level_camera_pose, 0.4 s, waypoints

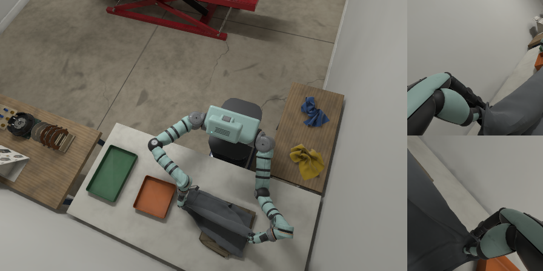R -275 1471 113, -5 99 -11, -37 -12 -92, 0, tips 13 32 105, 18 43 105, 3 41 105. L 107 1369 -69, -56 83 -1, 74 49 46, 0, tips 10 -34 104, 19 -41 105, 4 -39 104. Base. Camera 1580, -9 93 36, 99 10 0
R431868278495599489463488408000t500500500i500500500m500500500 L527842233444583499574549546000t500500500i500500500m500500500 B500500500

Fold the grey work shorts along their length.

R434864283495599487463486408000t505536478i498478487m501489494 L531839240450586500568540561000t508466480i496524486m500510494
